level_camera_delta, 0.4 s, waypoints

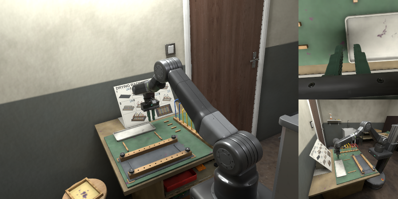R -47 617 1205, 1 100 -1, -91 0 -42, 18. Base. Camera 690, -4 37 93, 99 10 0

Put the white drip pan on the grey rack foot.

R500546502501500501500 B500500500
